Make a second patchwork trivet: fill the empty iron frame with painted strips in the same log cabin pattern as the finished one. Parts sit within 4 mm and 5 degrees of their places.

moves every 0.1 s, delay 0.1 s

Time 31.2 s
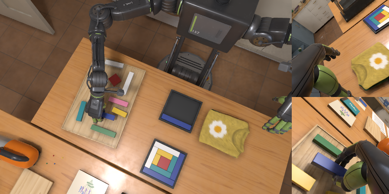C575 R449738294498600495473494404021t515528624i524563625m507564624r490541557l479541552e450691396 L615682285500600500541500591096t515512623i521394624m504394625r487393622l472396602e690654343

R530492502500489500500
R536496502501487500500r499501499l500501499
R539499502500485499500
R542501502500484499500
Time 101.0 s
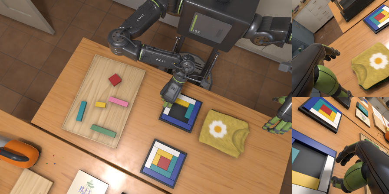C575 R525735310497600496442495419033t515523624i523570625m506571626r490540566l479539559e470685362 L615682285500600500541500591096t515512623i521394624m504394625r487393622l472396602e690653343

R458500497500513500500
R459501497500512500500e486498517
R460503497500512500500
R459502498500513500500
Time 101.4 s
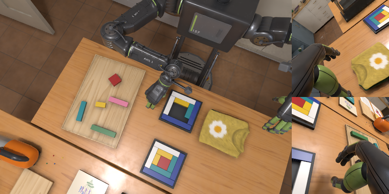C575 R507736308497600497428495431033t515523624i523570625m506571626r490540566l479539559e463685370 L615682285500600500541500591096t515512623i521394624m504394625r487393622l472396602e690653343

R458501498500513501500
R460500496500512501500
R460500496500512500500e492498512
R459500498500512500500
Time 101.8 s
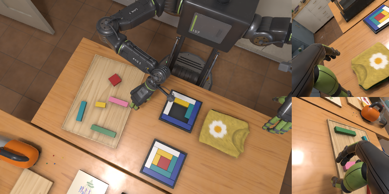C575 R489736306496600498416496446033t515523624i523570625m506571626r490540566l479539559e459685376 L615682285500600500541500591096t515512623i521394624m504394625r487393622l472396602e690653343

R458501499499513501500
R459502498499513501500
R460501497500512500500
R461501497500512500500e498498504
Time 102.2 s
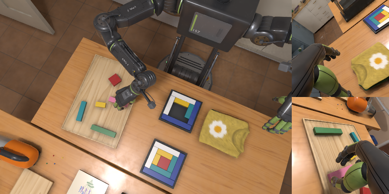C575 R471736305495600498407495463033t515523624i523570625m506571626r490540566l479539559e456686380 L615682285500600500541500591096t515512623i521394624m504394625r487393622l472396602e690653343

R461501498500513500500
R461501497500513500500
R460501497500512501500
R460500498499512501500
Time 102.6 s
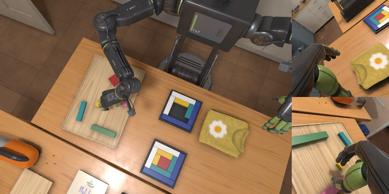C575 R454736303495600500402495481033t515523624i523570625m506571626r490540566l479539559e456686381 L615682285500600500541500591096t515512623i521394624m504394625r487393622l472396602e690653343

R459499499499512500500
R459499498500513500500e504498494
R460501497500513501500
R460503497500512501500
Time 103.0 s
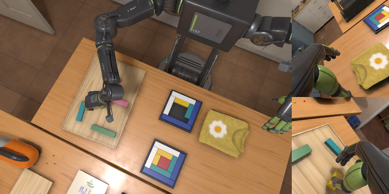C575 R434736301495600501400495503033t515523624i523570625m506571626r490540566l479539559e458686378 L615682285500600500541500591096t515512623i521394624m504394625r487393622l472396602e690653343

R462507498500511501500
R468510498499509501500
R474512498499508501500
R480512500500506501500
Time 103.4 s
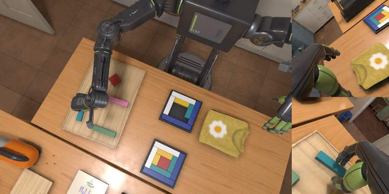C575 R421740300495600501401495515033t515523624i523570625m506571626r490540566l479539559e462689372 L615682285500600500541500591096t515512623i521394624m504394625r487393622l472396602e690653343

R485510500500504501500
R490507500499503500500
R495505500499502500500
hold
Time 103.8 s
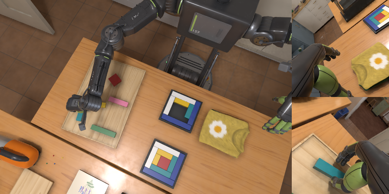C575 R416743300496600501402495520033t515523624i523570625m506571626r490540566l479539559e465691369 L615682285500600500541500591096t515512623i521394624m504394625r487393622l472396602e690653343

hold
R500500501
hold
R500501501
R501504501
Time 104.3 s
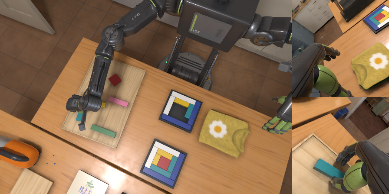C575 R416744300495600501402495520033t515523624i523570625m506571626r490540566l479539559e465691369 L615682285500600500541500591096t515512623i521394624m504394625r487393622l472396602e690653343

R502507502
R501508502
R500508501
R500508501
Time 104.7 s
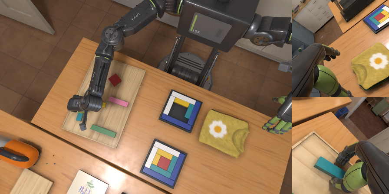C575 R417747300495600501402495520033t515523624i523570625m506571626r490540566l479539559e464692369 L615682285500600500541500591096t515512623i521394624m504394625r487393622l472396602e690653343

R501507501
R500505501
hold
hold
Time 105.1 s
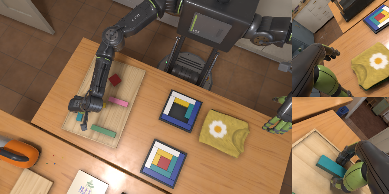C575 R417748300495600501402495520033t515523624i523570625m506571626r490540566l479539559e465693369 L615682285500600500541500591096t515512623i521394624m504394625r487393622l472396602e690653343

Rt500504500i500497500m500494499
hold
Rt500504500i500497500m500495500
Rt500504500i500497500m500496500
Ri500497500m500498500
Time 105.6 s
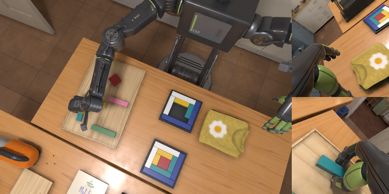C575 R417748300495600501402495520024t515527624i523567625m507565625r490540566l479539559e465693369 L615682285500600500541500591096t515512623i521394624m504394625r487393622l472396602e690653343

Rt500499500i500497500m500501500
R500501501i500496500
Rt500503499i500501500m500498499
Rt500509498i500499500m500495499r500500499l500500499
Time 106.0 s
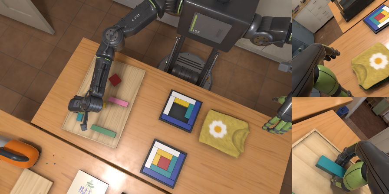C575 R417748300495600501402495520024t515526624i523564625m507565625r490540566l479539559e465693369 L615682285500600500541500591096t515512623i521394624m504394625r487393622l472396602e690653343

Rt501514497i500497499m499494498r500500497l500500497
Rl501500497
R500500501i499495499m500494498r500500497
R500498501r500500497l501501498
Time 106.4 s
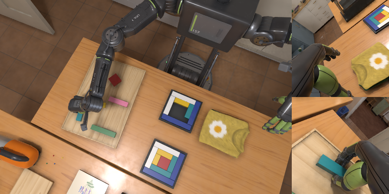C575 R417749300495600501402495520021t515529624i524565625m506565625r490540563l479539556e465693369 L615682285500600500541500591096t515512623i521394624m504394625r487393622l472396602e690653343

R500494501l500500498
R501490500r500500497l500500498
R501487500i500495498l500500498e500491499
R503485500500499500500r500501497l500501498
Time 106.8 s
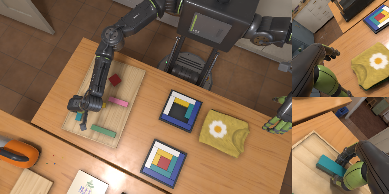C575 R417743300495600501402495520021t515529624i524565625m507565625r490540559l479540553e464691369 L615682285500600500541500591096t515512623i521394624m504394625r487393622l472396602e690653343

R505485500500498500500
R511487501501496500500
R517485500500494500500r499501499l500501499
R523488500500493500500
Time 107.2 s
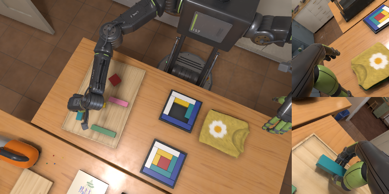C575 R421738300495600501401495515021t515529624i524565625m507565625r490541557l479541552e462688372 L615682285500600500541500591096t515512623i521394624m504394625r487393622l472396602e691653343

R529493499500491500500e493493511 Le499500500
R535497498500489500500m499493498r500501499l500501499
R539499498500488499500
R540500499500488499500
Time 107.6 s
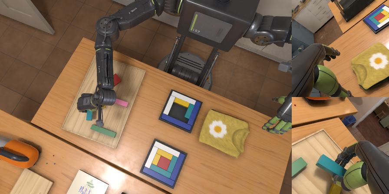C575 R436736299495600500400495499021t515529624i524565625m506564625r490542556l478542551e459686377 L615682285500600500541500591096t515512623i521394624m504394625r487393622l472396602e690653343

R539501499500487500500e498497505
R540501498500487500500
R542499498500487499500
R542498497500487499500
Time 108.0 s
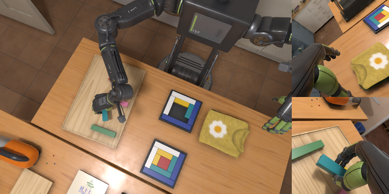C575 R454735298494600498402494479021t516529624i524565625m506564626r490542556l478542551e458685378 L615682285500600500541500591096t515512623i521394624m504394625r487393622l472396602e690653343

R541501497501487499500
R541502497501487499500
R541501498500487500500e504497494
R542501498500487500500
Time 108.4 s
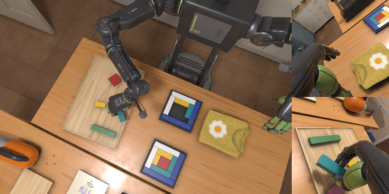C575 R474736297495600498409494458021t516529624i524565625m506564626r490542556l478542551e460685375 L615682285500600500541500591096t515512623i521394624m504394625r487393622l472396602e690653343

R542500497500487499500
R541500497500487499500
R541501497500487500500
R543502498500487500500e511498486
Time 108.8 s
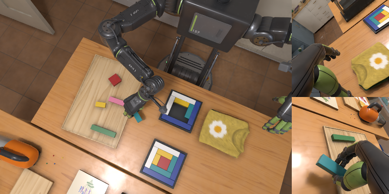C575 R490736296496600497418495443021t516529624i524565625m506564626r490542556l478542551e463686370 L615682285500600500541500591096t515512623i521394624m504394625r487393622l472396602e690653343

R544502498500487500500
R543500498500487500500
R542499497500487499500
R540499496500487499500e514498485
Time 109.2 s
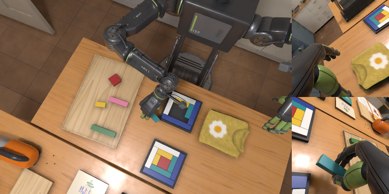C575 R509736295496600497431495428021t516529624i524565625m506564626r490542556l478542551e469685364 L615682285500600500541500591096t515512623i521394624m504394625r487393622l472396602e690653343

R540499496500487500500
R540501496499487500500
R540506498500487499500
R536507499500489499500e516502488
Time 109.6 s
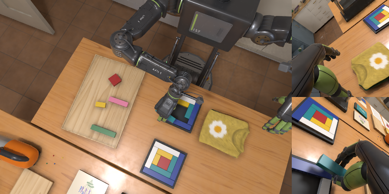C575 R527736293497600496446495416021t516529624i524565625m506564626r490542556l478542551e476686357 L615683285500600500541500591096t515512623i521394624m504394625r487393622l472396602e691653343

R530509499500490500500
R523510500500492500500
R517511500500494500500
R511512500499496500500
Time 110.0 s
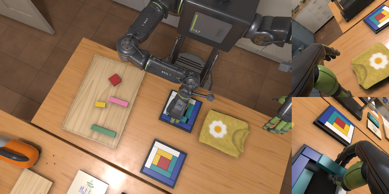C575 R538741293497600496457495410021t516529624i524565625m506564626r490542556l478542551e482688353 L615682285500600500541500591096t515512623i521394624m504394625r487393622l472396602e690653343

R507510500499497499500
R504507501
R501505501
R499503501
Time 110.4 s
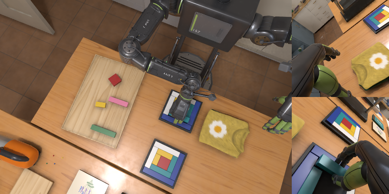C575 R541744293498600495459495409021t516529624i524565625m506564626r490542556l478542551e483690352 L615682285500600500541500591096t515512623i521394624m504394625r487393622l472396602e690653343

hold
hold
hold
R500501501501500501500
R500501500501499503500
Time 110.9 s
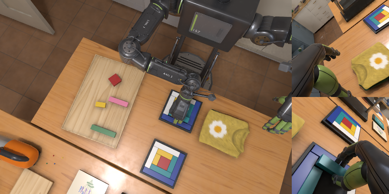C575 R540744293497600496460495409021t516529624i524565625m506564626r490542556l478542551e483690352 L615682285500600500541500591096t515512623i521394624m504394625r487393622l472396602e690653343

R500502500
R499502501501500502500
R499503501501500501500
R500503501
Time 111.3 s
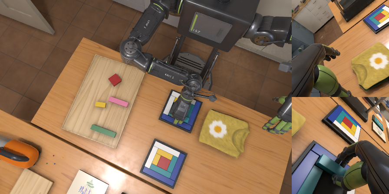C575 R540745292495600497460495408021t516529624i524565625m506564626r490542556l478542551e484690352 L615682285500600500541500591096t515512623i521394624m504394625r487393622l472396602e690653343

R500503501
R500502501
R500502501
Rt501510498i499495499m500493497r500501500
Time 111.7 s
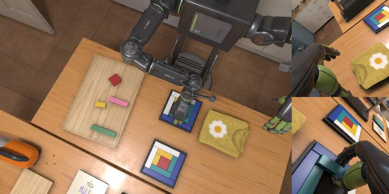C575 R540746293495600497460495408021t516529624i524565625m506564626r490542556l478542551e484690352 L615682285500600500541500591096t515512623i521394624m504394625r487393622l472396602e690653343

hold
hold
R499501500
R498501499
